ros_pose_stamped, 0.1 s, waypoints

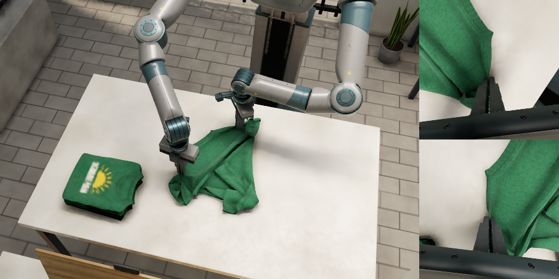R 720 -130 14, 0 1 -100, 3 100 1, 4. L 456 -2 14, 1 1 -100, -75 -66 -1, 4. Base. Camera 1409 251 1405, -51 -20 -84, -37 93 0
right_pose: {position: {x: 0.7204, y: -0.1296, z: 0.0144}, orientation: {x: -0.014, y: -1.000, z: -0.004, w: 0.000}}
right_gripper: {position: 0.0036}
left_pose: {position: {x: 0.4564, y: -0.0018, z: 0.0141}, orientation: {x: -0.911, y: 0.413, z: -0.003, w: 0.005}}
left_gripper: {position: 0.0037}
base: {forward: 0.0000, left: 0.0000, turn_left: 0.000}

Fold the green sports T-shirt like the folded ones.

right_pose: {position: {x: 0.7195, y: -0.1303, z: 0.0172}, orientation: {x: -0.015, y: -1.000, z: -0.001, w: -0.001}}
right_gripper: {position: 0.0054}
left_pose: {position: {x: 0.4554, y: -0.0016, z: 0.0173}, orientation: {x: -0.911, y: 0.413, z: 0.000, w: 0.003}}
left_gripper: {position: 0.0054}
